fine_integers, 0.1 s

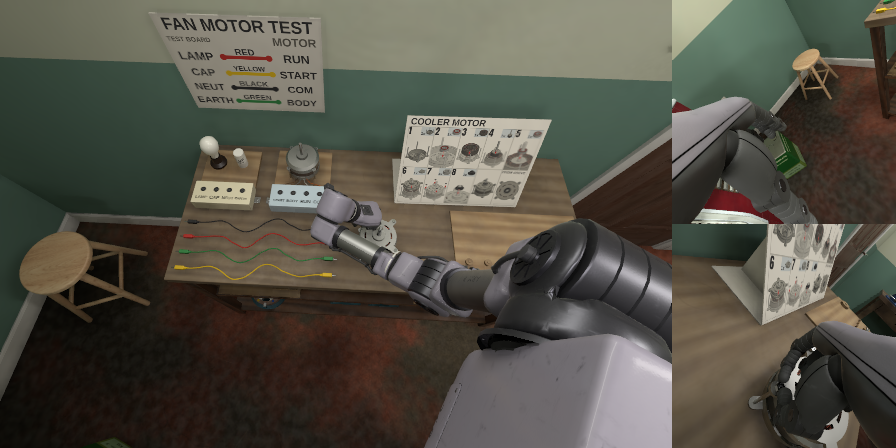R 346 -449 77, 1 0 -100, -63 -78 -1, 0, tips 14 35 108, 21 54 109, 5 45 63, -12 42 56, -28 40 51. L 265 415 198, 0 0 -100, -99 -14 0, 96, tips 15 12 123, 26 -105 124, 5 -106 125, -16 -106 122, -40 -102 103. Base. Head -57 65. Camera 193 -51 953, 23 -35 -91, -84 -54 0
34588,-44879,7653,-29571,10499,-173,0,1379,3465,10803,2146,5362,10916,500,4452,6311,-1170,4200,5580,-2763,3962,5116,26510,41458,19756,23712,-20604,-45,9600,1504,1203,12307,2592,-10546,12442,500,-10622,12529,-1612,-10633,12168,-3973,-10203,10318,0,0,0,-9953,11344

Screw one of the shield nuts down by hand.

34736,-44769,7853,-27913,14405,12,0,1479,3565,10803,2146,5262,10916,500,4454,6303,-1170,4300,5580,-2727,3917,5171,26536,41421,19752,23699,-20597,-44,9600,1500,1194,12310,2592,-10540,12445,500,-10616,12531,-1612,-10632,12168,-3972,-10201,10319,-5,-8,0,-9953,11344
